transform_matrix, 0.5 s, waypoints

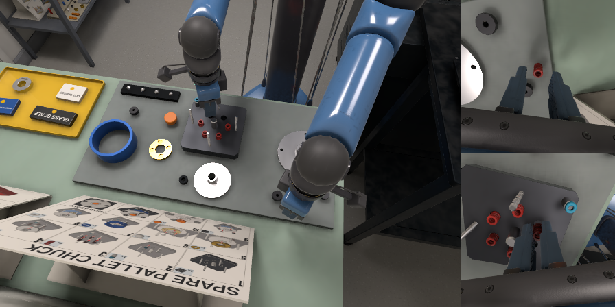R 452 -146 65, 0 0 -100, -87 -50 0, 13. L 640 111 58, 0 0 -100, 97 -26 0, 32. Base. Camera 853 40 659, -44 -14 -89, -29 96 -1
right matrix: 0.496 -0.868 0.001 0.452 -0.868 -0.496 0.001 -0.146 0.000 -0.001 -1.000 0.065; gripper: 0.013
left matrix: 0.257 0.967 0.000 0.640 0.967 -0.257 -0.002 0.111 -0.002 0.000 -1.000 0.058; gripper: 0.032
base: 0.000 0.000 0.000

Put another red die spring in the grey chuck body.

right matrix: 0.496 -0.868 0.003 0.452 -0.868 -0.496 -0.002 -0.146 0.004 -0.002 -1.000 0.061; gripper: 0.000
left matrix: 0.257 0.967 0.000 0.640 0.967 -0.257 -0.003 0.112 -0.003 0.000 -1.000 0.058
